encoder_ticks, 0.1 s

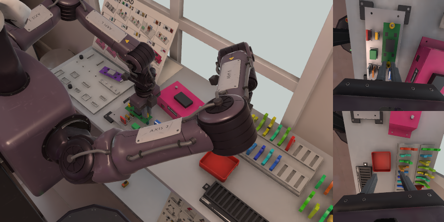R joints 127 44 -136 92 -70 25 -145, 524 -311 203, 0 1 -100, 99 13 0, 60. L joints 98 10 -113 95 -68 5 85, 438 -4 77, 1 0 -100, 100 1 1, 11. Torso joints 815. Base. Camera -73 -594 1038, 46 44 -77, 69 -73 0
3495,2550,500,3100,1249,2331,393,60,3158,2158,765,3124,1276,2103,3020,11,815,0,0,2048

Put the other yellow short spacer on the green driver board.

3495,2550,500,3100,1249,2331,393,60,3152,2155,761,3119,1280,2099,3018,0,815,0,0,2048
